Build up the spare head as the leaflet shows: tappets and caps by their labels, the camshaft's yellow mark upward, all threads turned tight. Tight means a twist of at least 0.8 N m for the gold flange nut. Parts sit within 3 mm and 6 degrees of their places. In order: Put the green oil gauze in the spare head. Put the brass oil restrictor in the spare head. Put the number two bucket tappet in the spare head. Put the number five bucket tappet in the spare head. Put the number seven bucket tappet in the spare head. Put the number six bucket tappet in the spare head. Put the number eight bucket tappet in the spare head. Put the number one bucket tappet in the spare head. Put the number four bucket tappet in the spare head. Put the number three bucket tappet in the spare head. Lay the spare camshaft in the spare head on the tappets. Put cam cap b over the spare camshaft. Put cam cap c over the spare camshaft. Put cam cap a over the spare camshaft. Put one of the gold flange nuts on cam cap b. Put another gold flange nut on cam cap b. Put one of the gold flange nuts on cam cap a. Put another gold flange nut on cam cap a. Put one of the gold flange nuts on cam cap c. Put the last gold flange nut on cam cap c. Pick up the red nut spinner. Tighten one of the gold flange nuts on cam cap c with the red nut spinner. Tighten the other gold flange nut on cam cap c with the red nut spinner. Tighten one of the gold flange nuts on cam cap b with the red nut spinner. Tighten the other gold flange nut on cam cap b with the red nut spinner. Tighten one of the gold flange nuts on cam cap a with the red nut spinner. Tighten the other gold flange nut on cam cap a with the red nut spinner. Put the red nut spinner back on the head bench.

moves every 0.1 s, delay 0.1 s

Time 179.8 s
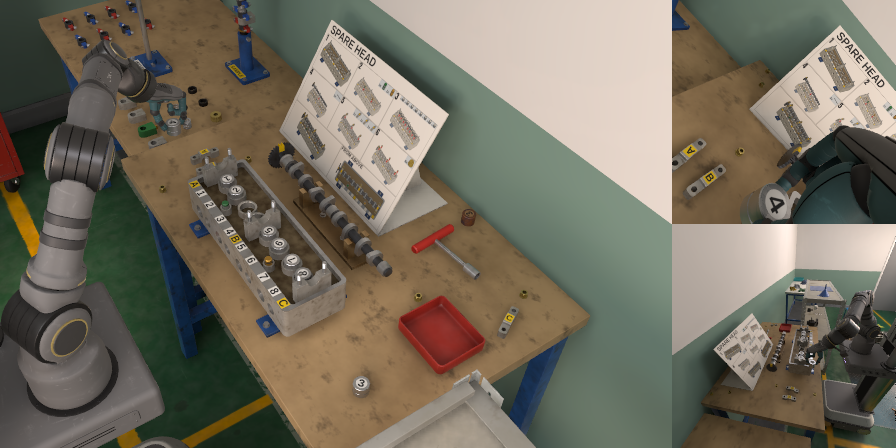C545 R420721546500600501584499554015t512520604i513557605m506538553e407665454

R552493450
R552499450
R552503450
R552508450
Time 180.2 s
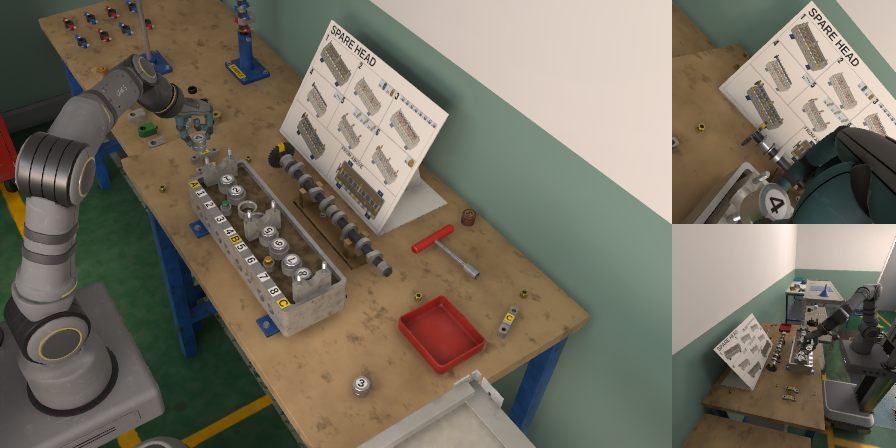C545 R436719531500600501584499554015t512520604i513557605m506538553e405657439

R551513451
R550518452
R549523453
R544530457
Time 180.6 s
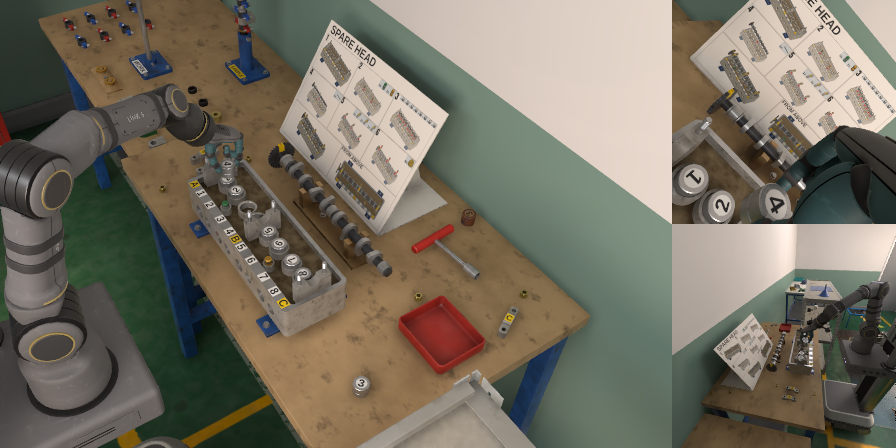C545 R451723515500600501584500554015t512520604i513557605m506538553e399654431

R538536463
R527537474
R516533485
R507522493
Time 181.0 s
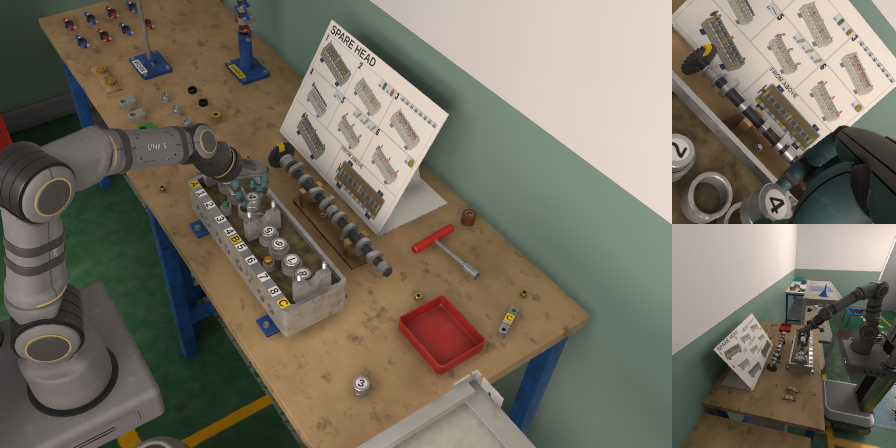C545 R462734504500600501584500554015t512520604i513557605m506538553e400654429

hold
hold
hold
hold
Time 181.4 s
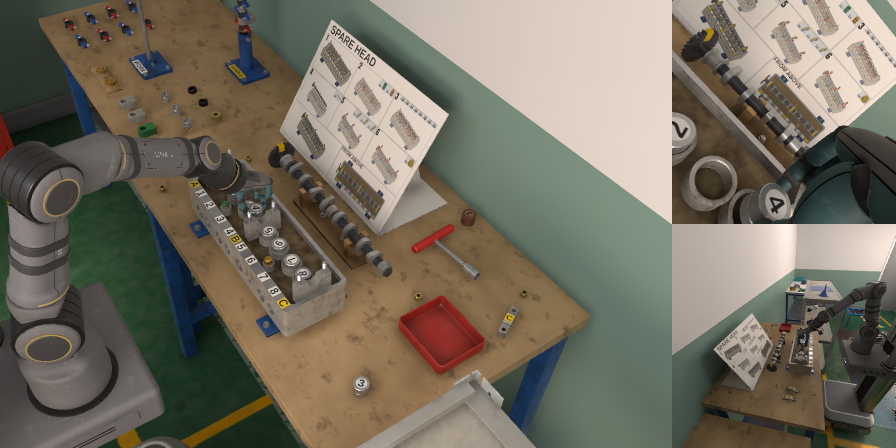C545 R463738503500600500584500554015t512520604i513557605m506538553e403655430

R501503500
R501505500
R501508500
R500508500
R500509500
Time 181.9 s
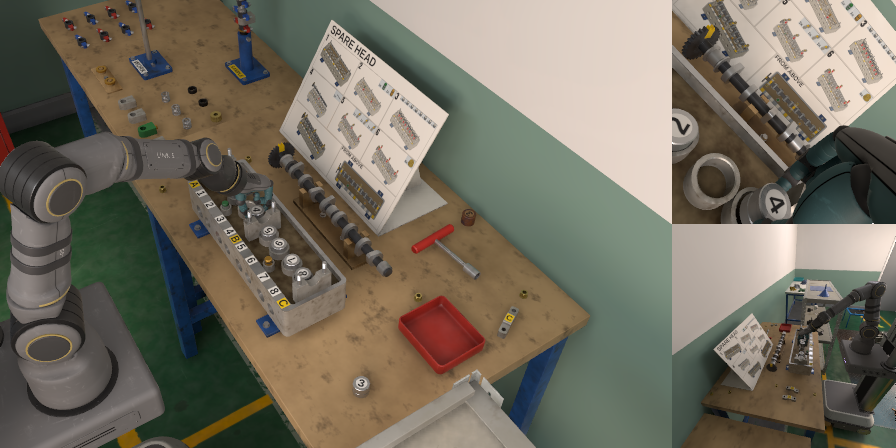C545 R463740503500600500584500554015t512520604i513557605m506538553e403655430

R500508500
R501506499
R501503499
hold
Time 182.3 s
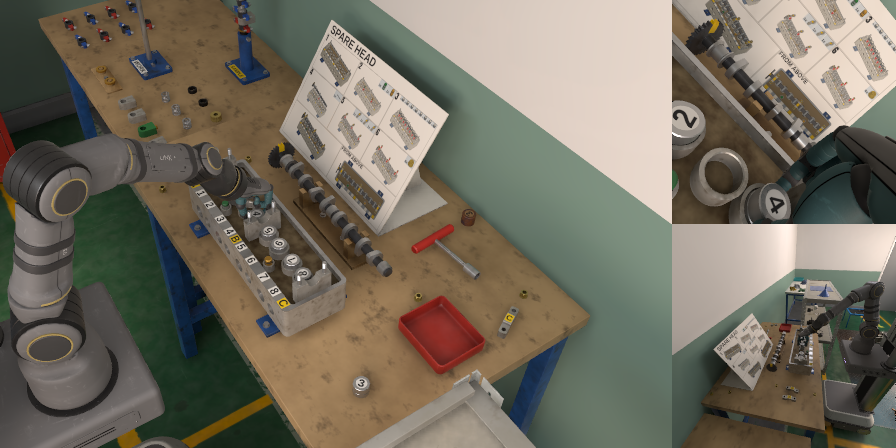C545 R463742503500600500584500554015t512520604i513557605m506538553e405655431

hold
hold
Rt502513497i502487496
Rt501504499i501495499
Rt500499500i500501500
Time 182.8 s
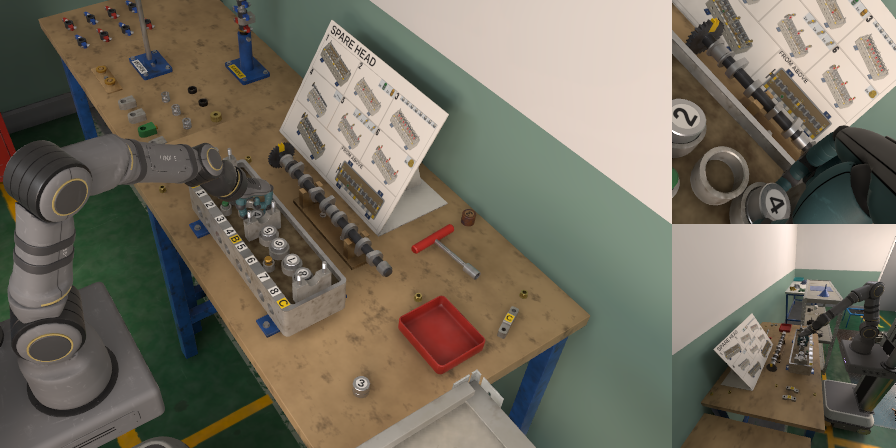C545 R463743503500600500584500554015t513520604i513557605m506538553e405655431

Rt499499500i500501500
Rt500499500i500502500
Rt500498500i500502500
Rt500495500i500506500m500500501
Rt500489500i500511500m500499505
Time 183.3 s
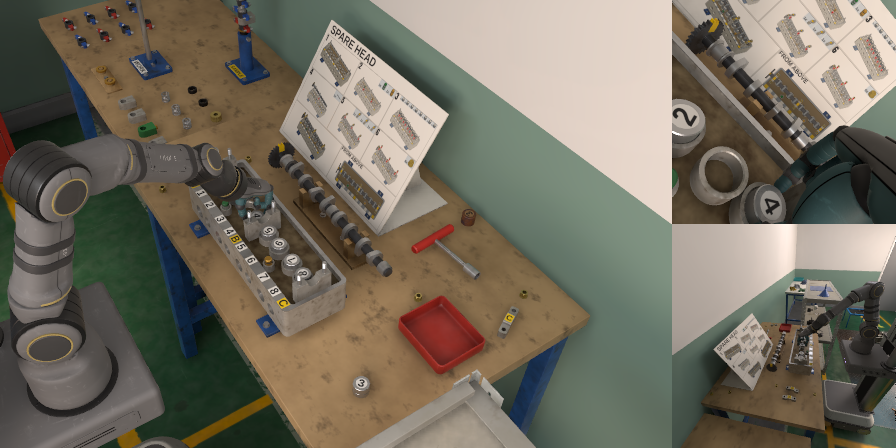C545 R463743503500600500584500554020t513516605i513561605m506538553e405655431

Rt500485500i500515500
Ri500513500m500500505
Rm500500505
hold
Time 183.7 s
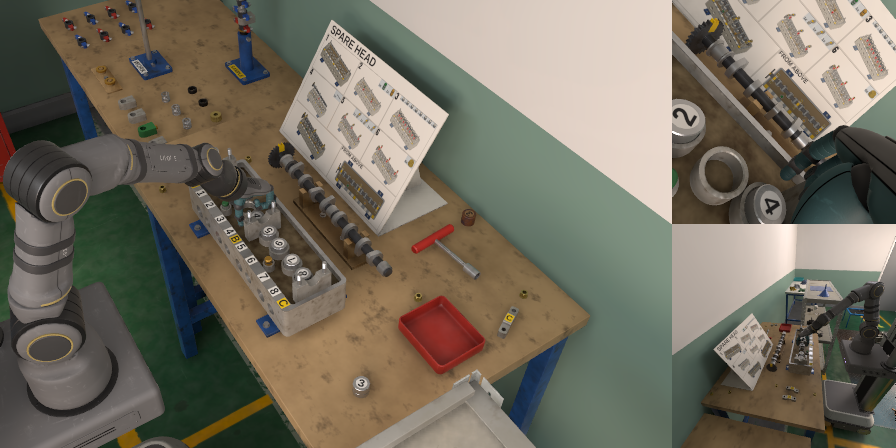C545 R463743503500600500584500554040t513503605i513575606m506537558e405655431

Rt500499500m500499503
hold
R501498500m500500501
R500492500
R501482499
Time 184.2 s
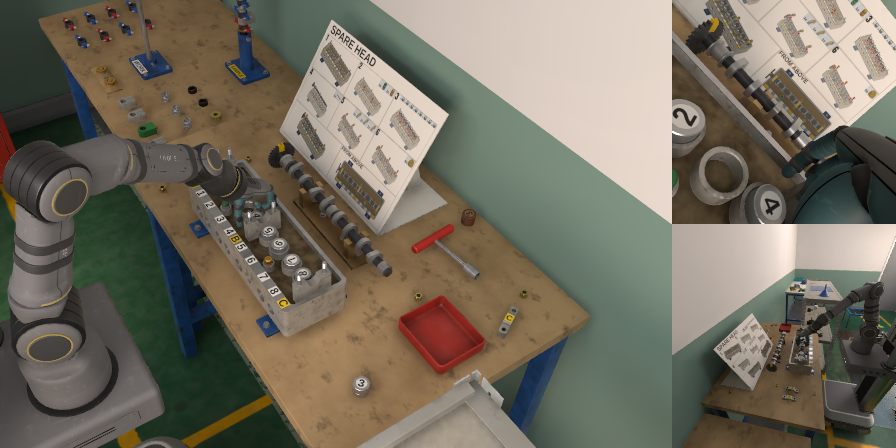C545 R463743503500600500584500554043t513501605i513577606m506537562e405655431

R502468497
R505456493
R510449485
R517447474
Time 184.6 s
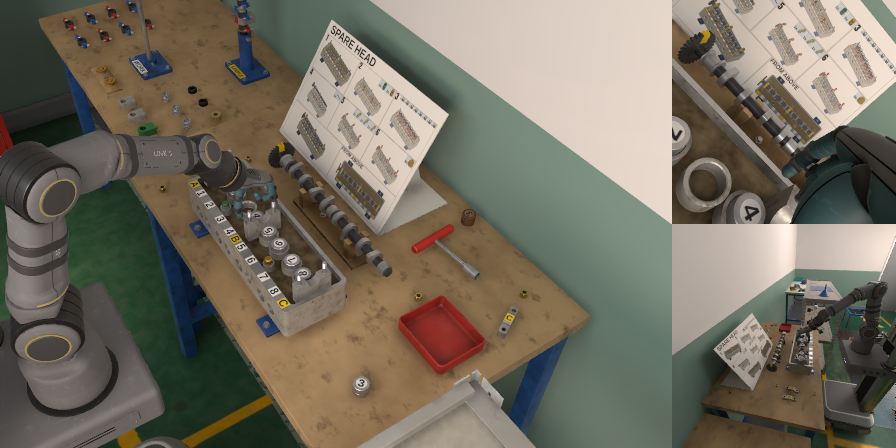C545 R464735502500600500585500553043t513501605i513577606m506537562e401654429

R524454463
R530464453
R534476447
R537487443
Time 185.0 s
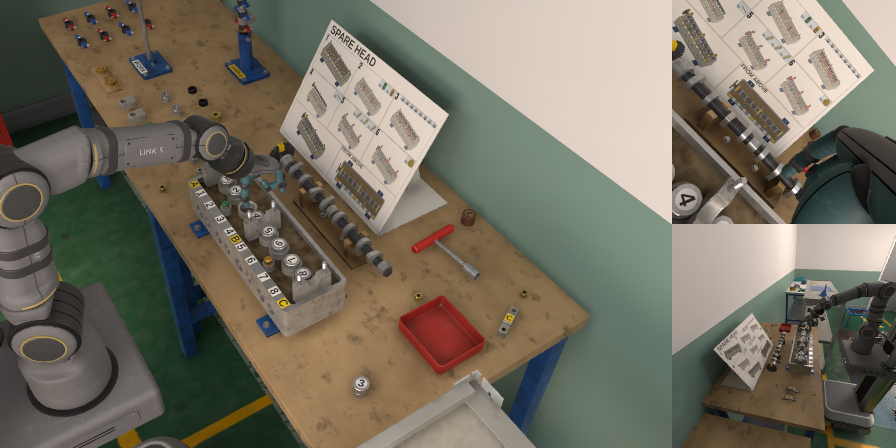C545 R470720493500600501585500553043t513501605i513577606m506537562e392653426

R538497441
R539504440
R538511441
R538515441
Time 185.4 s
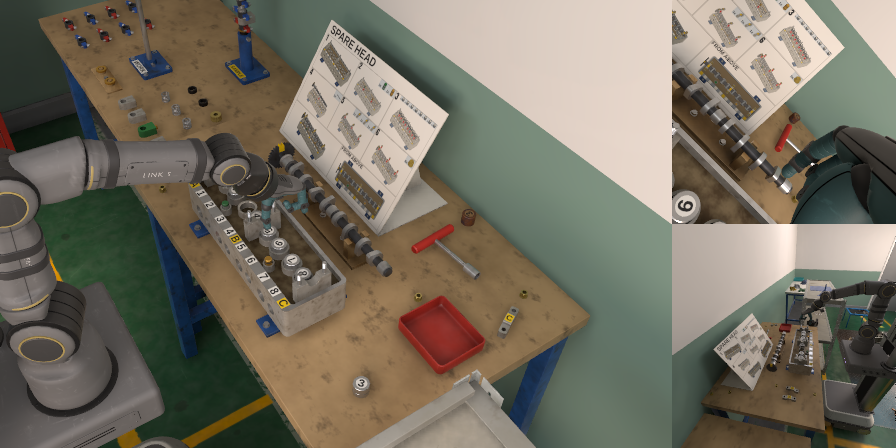C545 R482717472500600501584500554043t513501605i513577606m506537562e393653423

R538520442
R537523443
R536526444
R535529445
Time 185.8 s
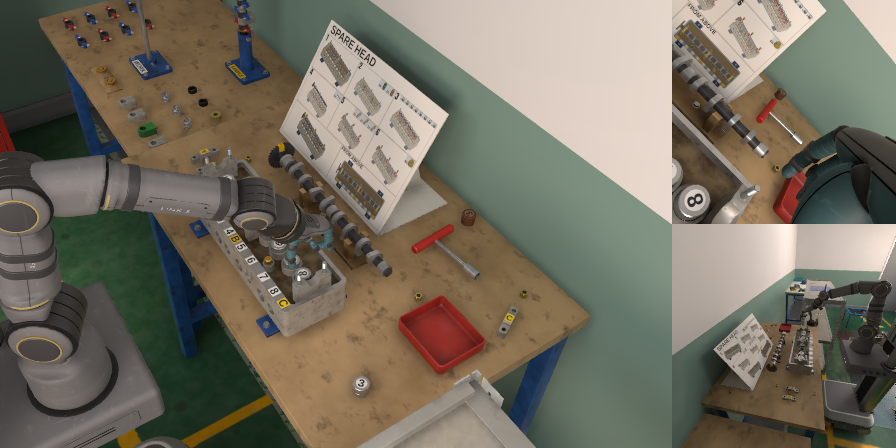C545 R492723456500600501584500554043t513501605i513577606m506537562e399654422

R534533447
R534536448e539512484
R532540451
R530543453
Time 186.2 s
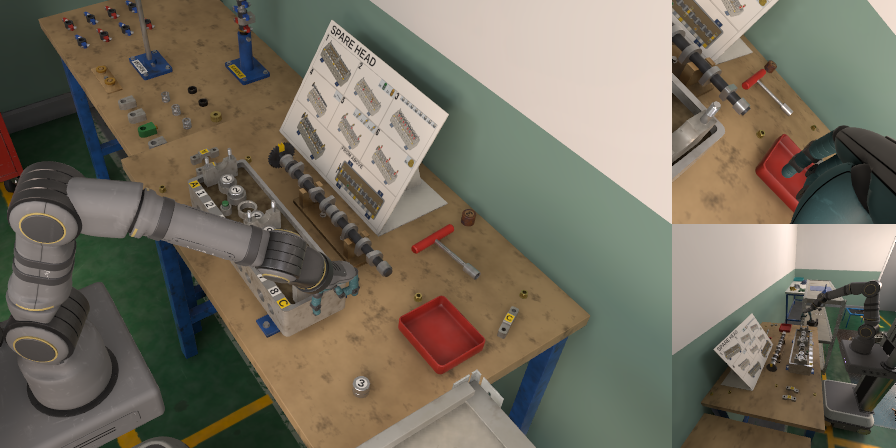C545 R502732439500600501584500554043t513501605i513577606m506537562e410656420

R526547459
R522550465
R515547476
R509539486
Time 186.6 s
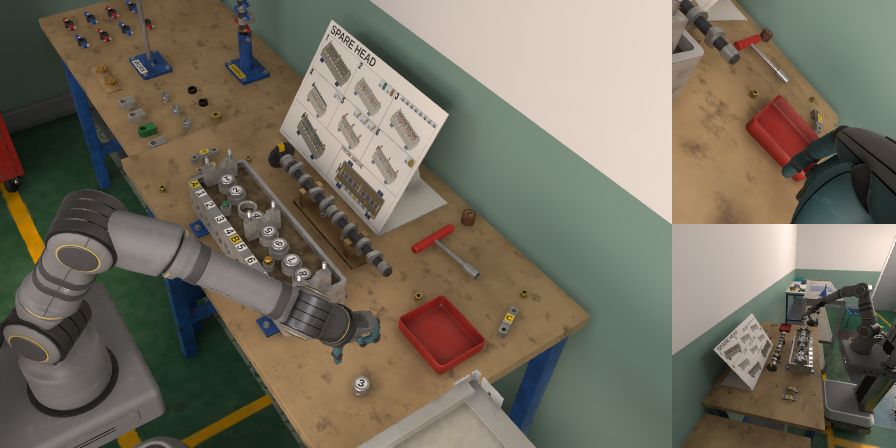C545 R511747425500600501584500554043t513501605i513577606m506537562e422662413

R504525494
hold
hold
hold
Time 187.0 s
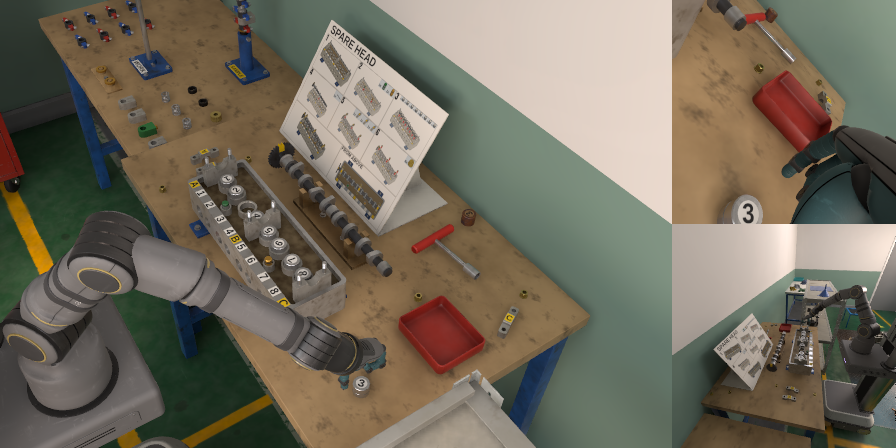C545 R513757421500600501584500554043t513501605i513577606m506537562e428666409

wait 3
R500500501
hold
hold
R500509501t500504500i500496500
R499517501t500510500i500490500
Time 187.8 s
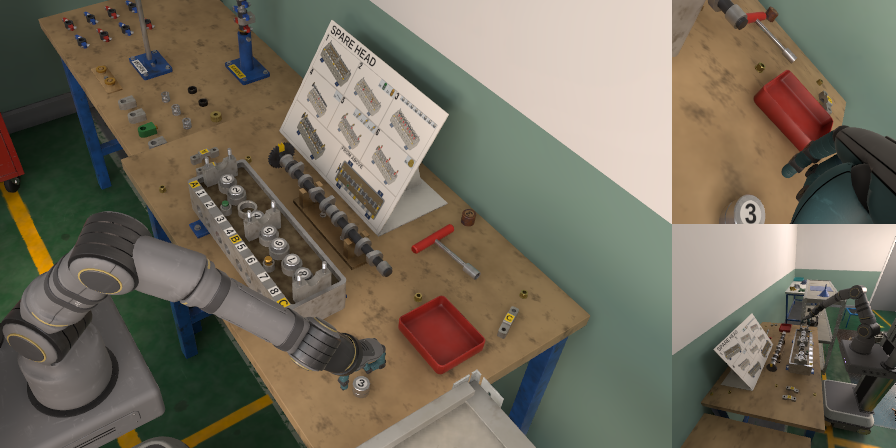C545 R513757422500600500584500554042t513502605i513576606m506537562e428666409

R499523501t500511500i500489500
R500522500t500510500i500491500
R500516500t500501500i500498500
Rt501507499i501492499m500500498
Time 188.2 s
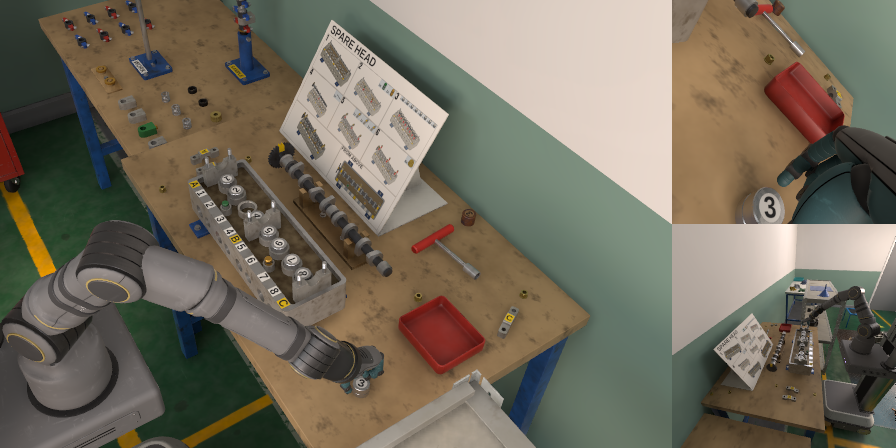C545 R513764422500600501584500554026t513513605i513565606m506537562e431669407

Rt500501500i500498500m499500500
Ri500497500
Rt499500500i500502500m500500501
hold
Rt500503500i500497500
Rt500508500i499494500
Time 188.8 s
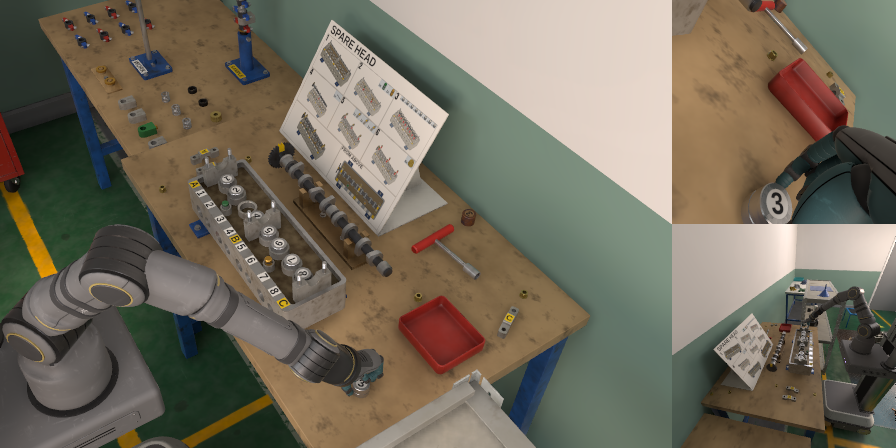C545 R513765422500600501584500554023t512515604i513563605m505537562e431669406

Rt501506500i500494500
Rt500506499i500495499
Rt500508498i501492498m500500497
Rt500509498i501491498
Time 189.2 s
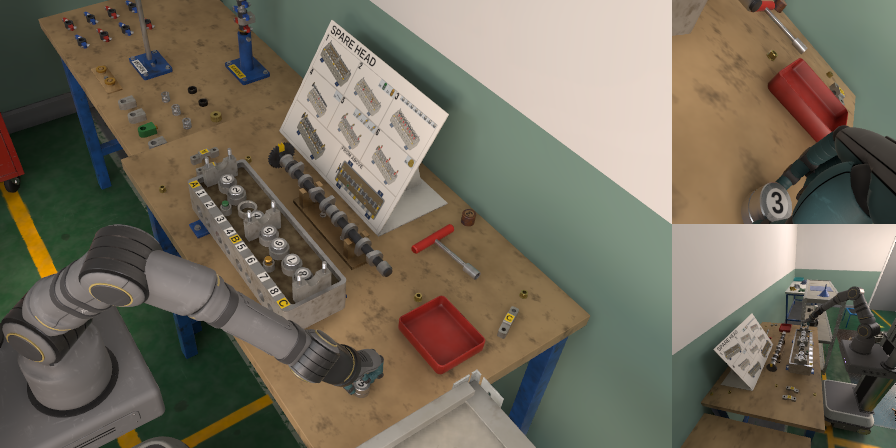C545 R513765422500600501584500554016t513520604i513559605m505537562e431669406

Rt500510498i501491498
Rt501509498m500500497
hold
Rm500500497
hold
Rm500500498
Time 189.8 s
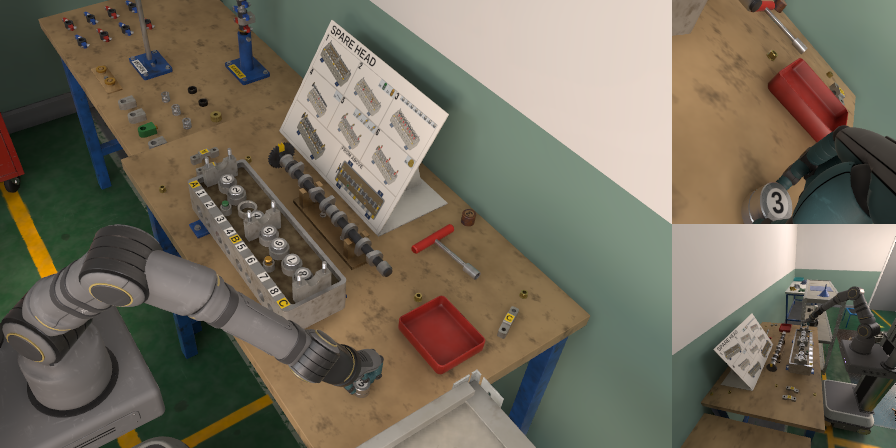C545 R513765422500600501584500554015t513520604i513558605m506537557e431669406

hold
Rt501511498i502489498m500500498
Rt501515496i502485496m500500498
hold
R500499501t501516496i502483495m500501499
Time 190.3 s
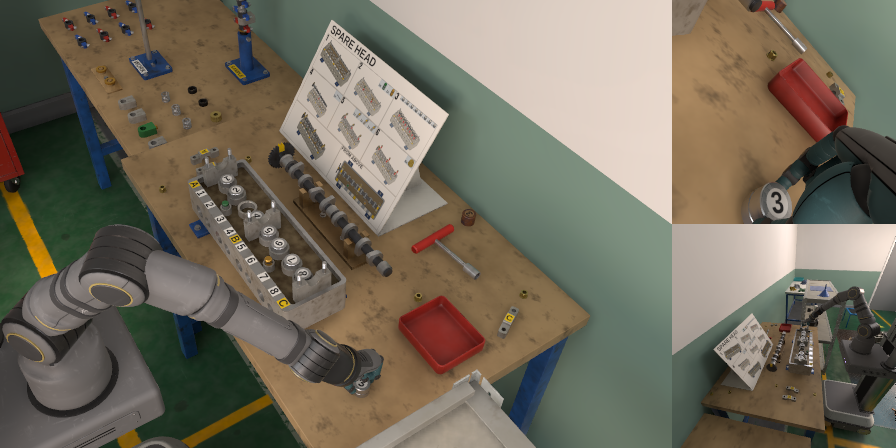C545 R513765422500600501584500554014t513521604i513558605m506537554e431669406

R500497500m500501499
R500491500
R500481501
R498467503
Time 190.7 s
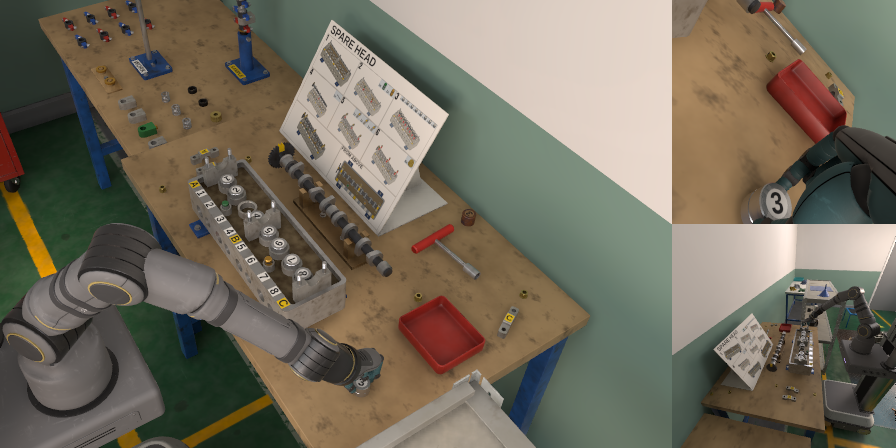C545 R513763422500600501584500554015t513521604i512557605m506538553e430668407

R496453507
R491444514
R486440522
R480441530
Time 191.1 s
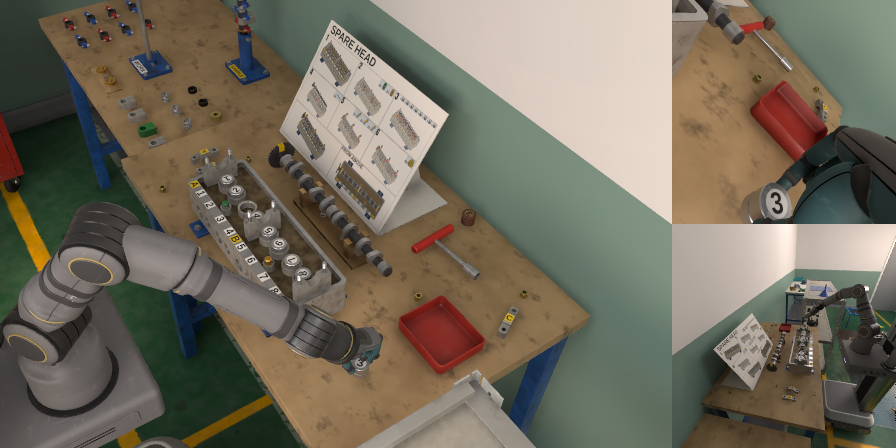C545 R511747425500600500584499554015t513521604i512557605m506538553e422662413

R476445537
R472451543
R470456547
R467462551
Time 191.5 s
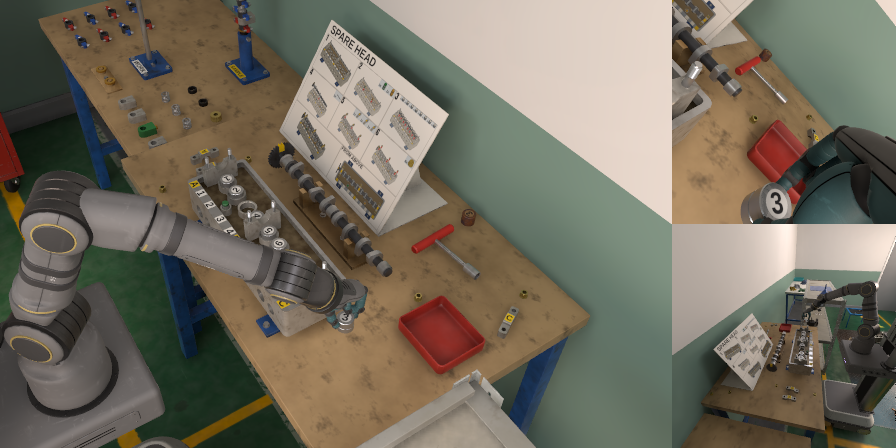C545 R503731438500600500584499554014t513521604i512557605m506538553e409656419

R466466553
R464471555
R464475557
R463479558
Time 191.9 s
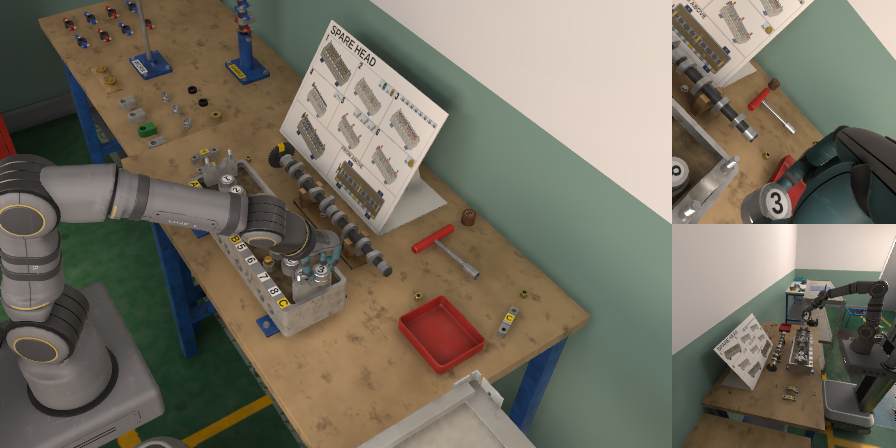C545 R493722453500600500584500554014t513521604i512557605m506538553e400654422

R463483559
R462487560
R462491560
R461496560
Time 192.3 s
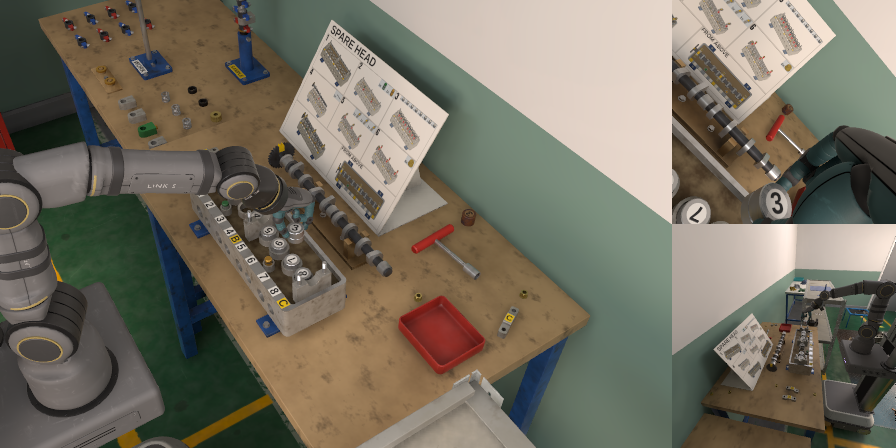C545 R482717472500600500584500554014t513521604i512557605m506538553e392653424

R461500560
R461505560
R462511559
R464519557
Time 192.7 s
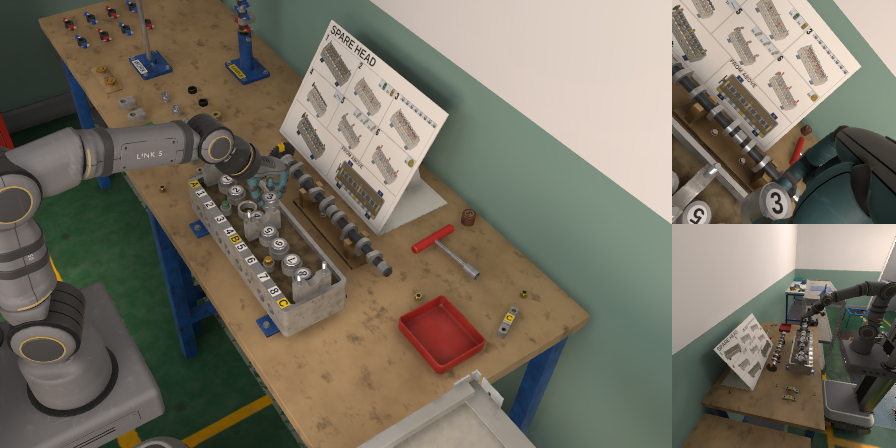C545 R469718493500600500584500554014t513521604i512557605m506538553e392653426

R466528554
R471538546
R477546536
R486545523
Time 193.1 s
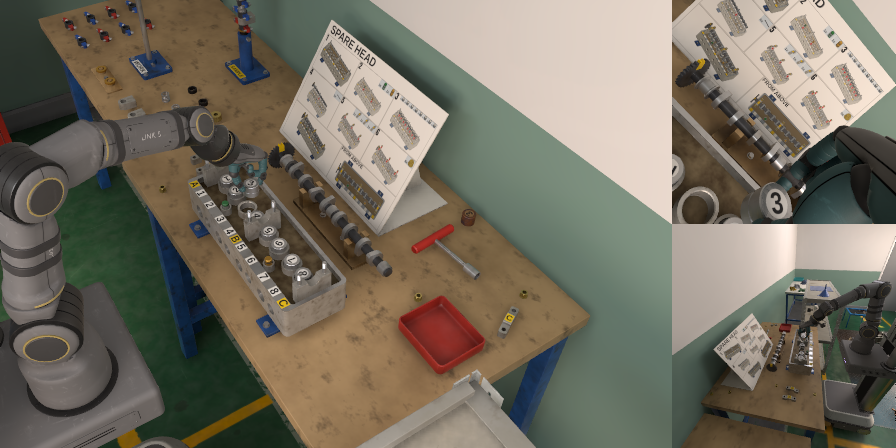C545 R459728509500600500584500554014t513521604i512557605m506538553e401655430

R492538512
R497524504
R499513501
hold
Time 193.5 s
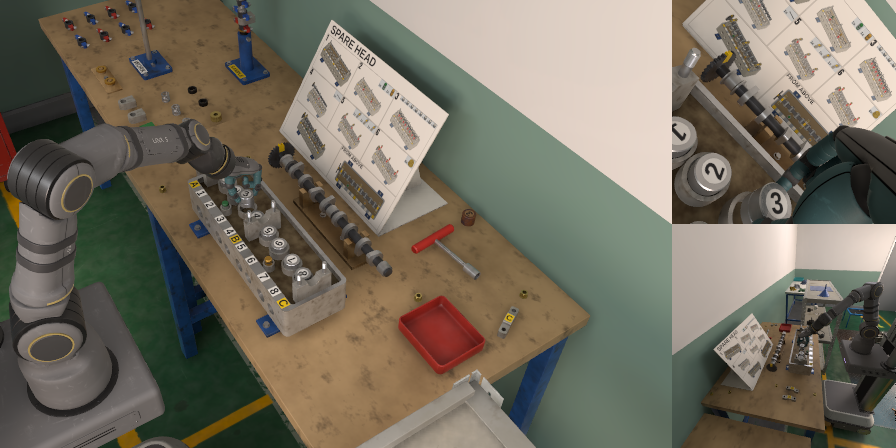C545 R457738512500600500584500554015t513521604i512557605m506538553e406656433

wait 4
R501499499
hold
R501499498
hold
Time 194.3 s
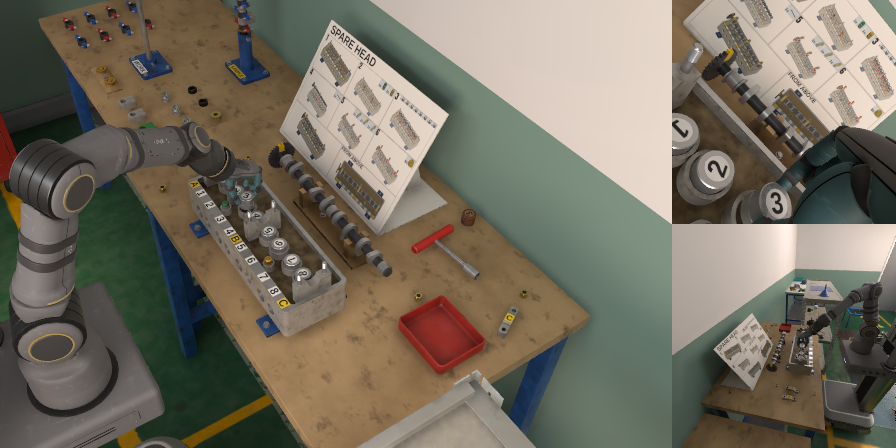C545 R458739512500600500584500554014t513521604i512557605m506538553e406656433

R501499499
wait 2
R501502500
R501505500
R501507499
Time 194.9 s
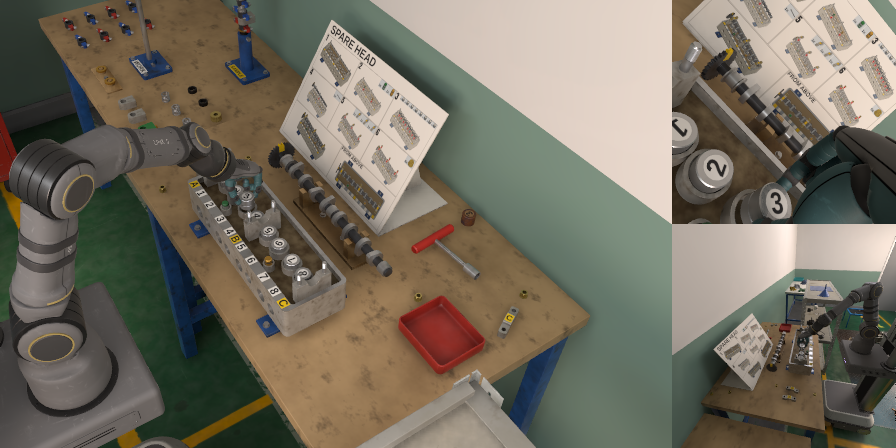C545 R458739512500600500584500554014t513521604i512557605m506538553e406656433

R500508499
R500508499
R501508499
hold
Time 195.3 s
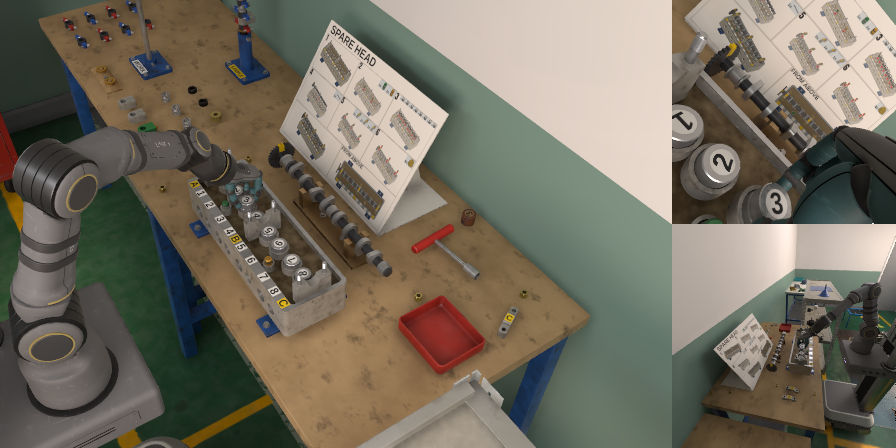C545 R458742512500600500584500554015t513520604i512557605m506538553e407657433

hold
hold
R500500500
hold
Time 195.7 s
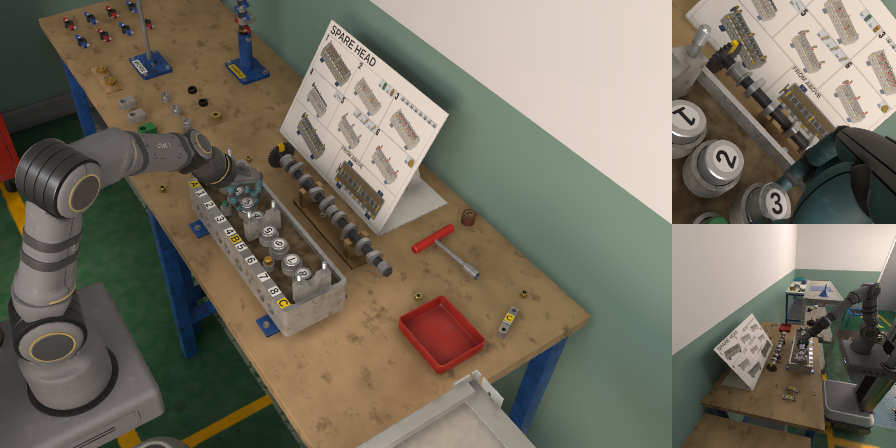C545 R458743512500600500584500554015t513520604i512557605m506538553e407657434

hold
Rt501513497i502488497
Rt500504499i501496499
Rt500499500i500501500
Rt500499500i500501500
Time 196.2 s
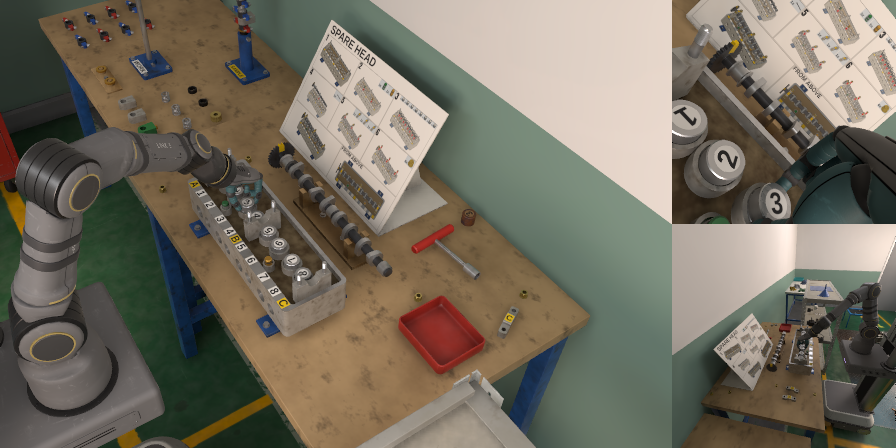C545 R458743512500600500584500554016t512520604i513558605m506538553e407657434

Rt500498500i500502500
Rt500498500i500502500
Rt500494500i500505500m500500501
Rt500490500i500510500m500499505
Rt500490500i500511500
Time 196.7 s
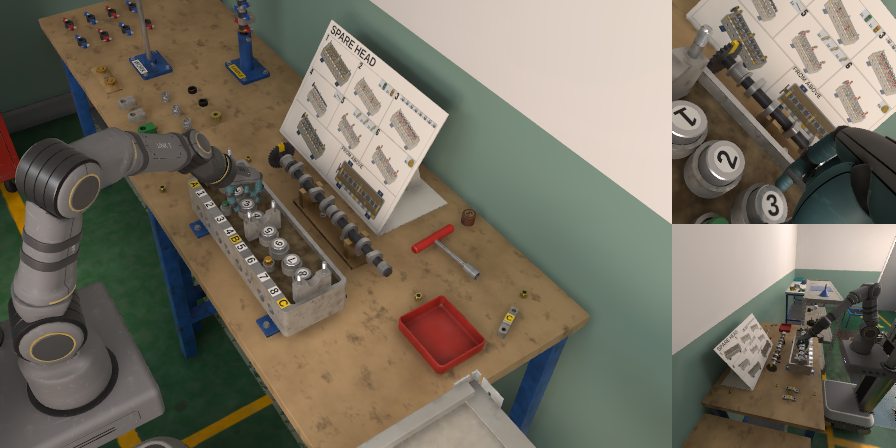C545 R458743512500600500584500554022t512515605i512562605m506538553e407657434

Ri500508500m500500505
Rm500500505
hold
Rm500499503
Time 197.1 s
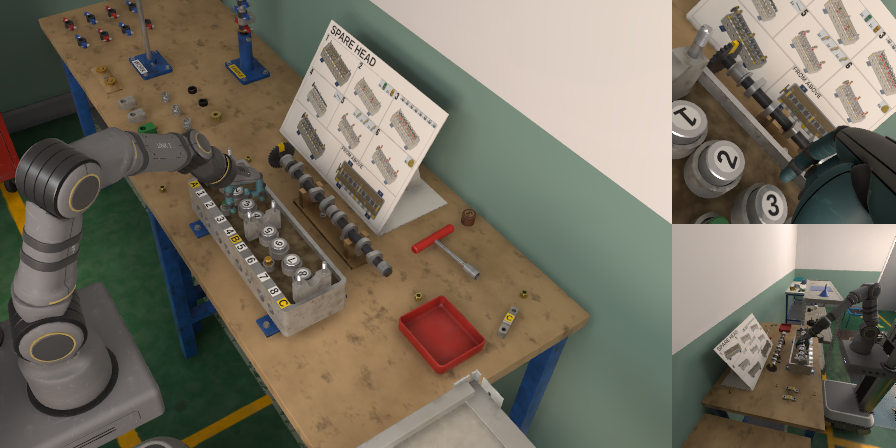C545 R458743512500600500584500554035t512507605i512572605m506537560e407657434

hold
R501498499m500500501
R501491499
R504483500
R516476505
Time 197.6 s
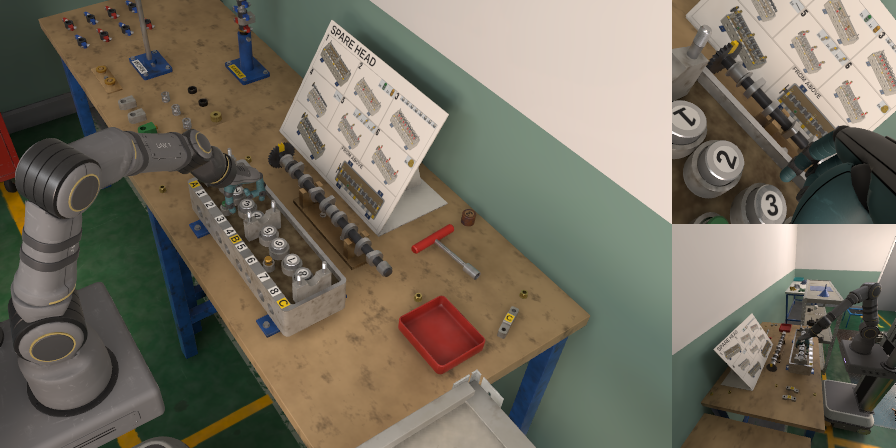C545 R458741512500600500584500554035t512507604i512572605m506537562e407656433

R531475511e519506501
R548481518
R560490522
R566501524
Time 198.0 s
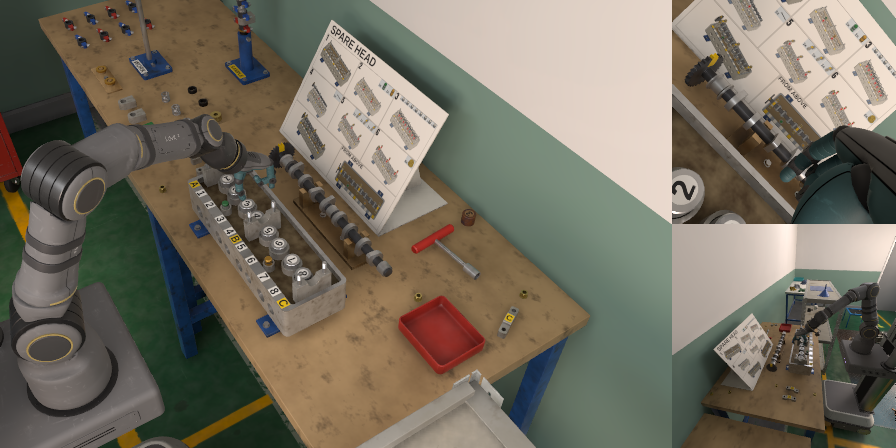C545 R465735514500600500584500554035t512507604i512572605m506537562e411658433

R569510524
R566520523
R561528520
R545532515
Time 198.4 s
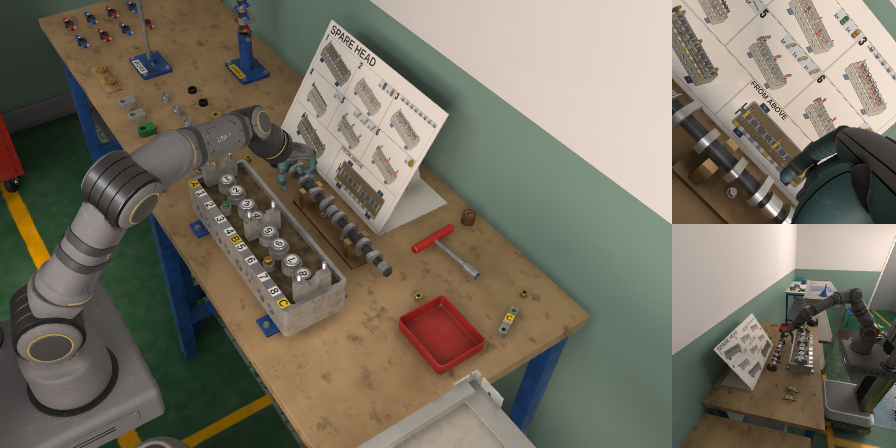C545 R486736522499600500584501554035t512507604i512572605m506537562e427668440

R528531509
R513522504
R505513502
hold
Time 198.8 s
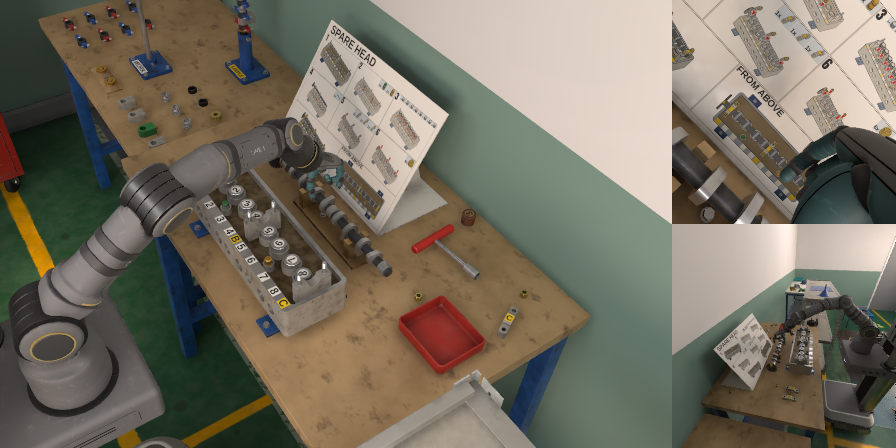C545 R497746525500600500584500554035t512507604i512572605m506537562e435678446

hold
hold
hold
hold
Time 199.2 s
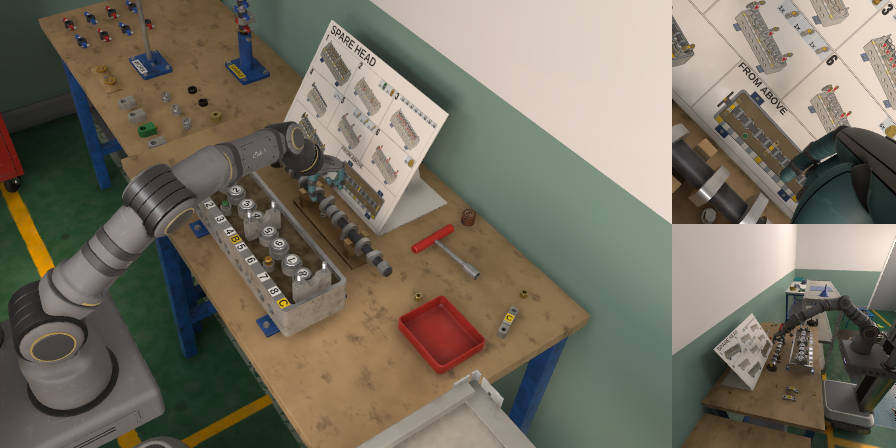C545 R498747525500600500584500554035t512507604i512572605m506537562e435679446

R501507499t500503500i500498500
R501515499t500505500i500495500
R501522499
R500524500t500504500i500495500e506508503
R500523500
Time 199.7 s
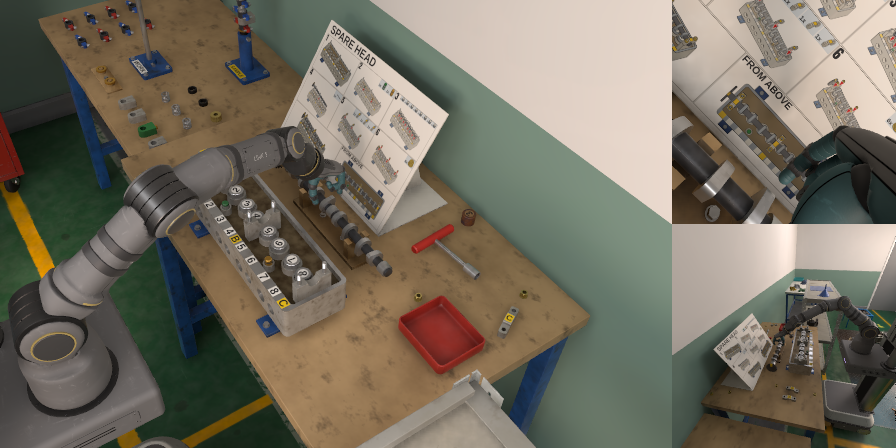C545 R498752525500600500584500554029t512511605i512567605m506537562e436680447

R500522499t501508499i501492499m500500499
R500515499t501500500i500499500m499500500
Rt500501500i500501500
Rt500498500m500500501
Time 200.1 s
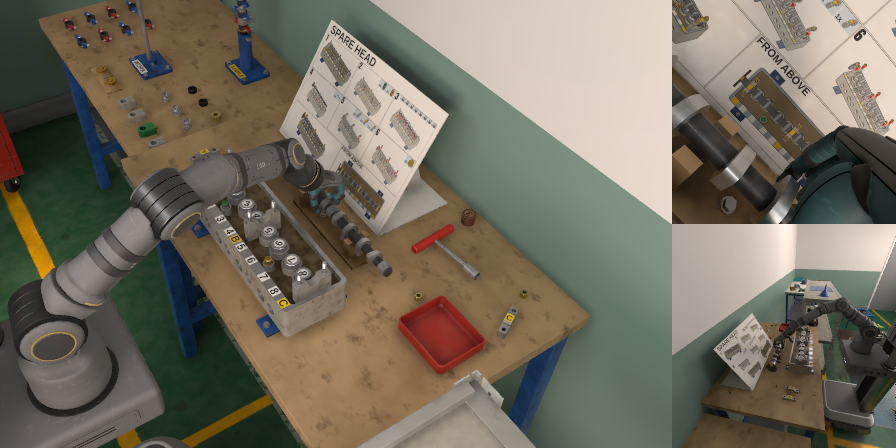C545 R498758525500600500584500554021t513515604i513562605m505537562e437682447

hold
hold
R499501501t500505500i500495500
R499502501
Ri500495500
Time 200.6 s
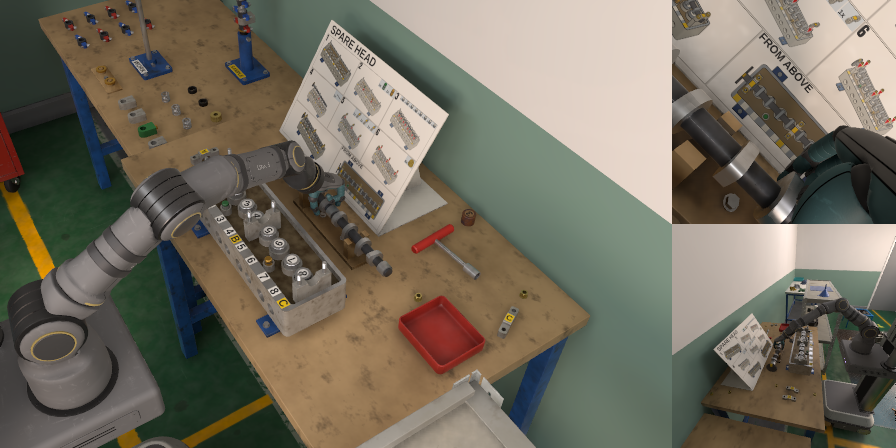C545 R498758525500600501584500554022t513515604i513563605m505537562e437682448

Rt500504500i500495500
Rt500504500i500495500
Rt500499500i500495500
Rt500506499i501493499
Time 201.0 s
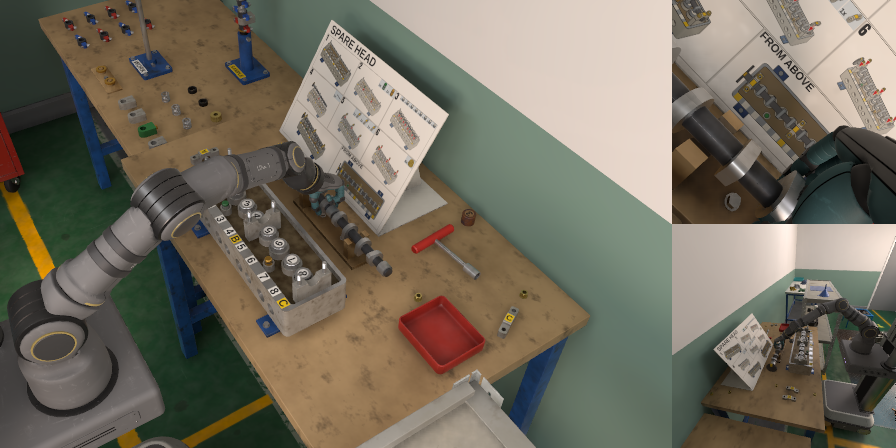C545 R498759525500600501585500553016t513519604i513558606m505537562e437682448

Rt501521494i503479493m500500498
Rt504535486i506468484m500500497
Rt504536483i506465481
Rt504535483i507466481m500500497
